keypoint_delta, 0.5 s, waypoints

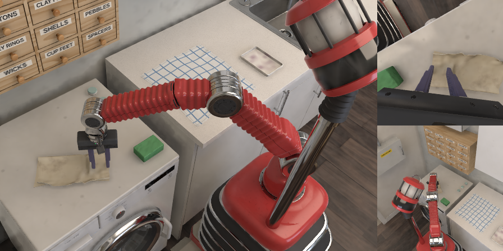R -196 1233 849, 0 100 0, -99 0 -15, 38. Camera 2120, 8 76 65, 100 -10 0

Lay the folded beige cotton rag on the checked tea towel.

R497519496503500499503501499
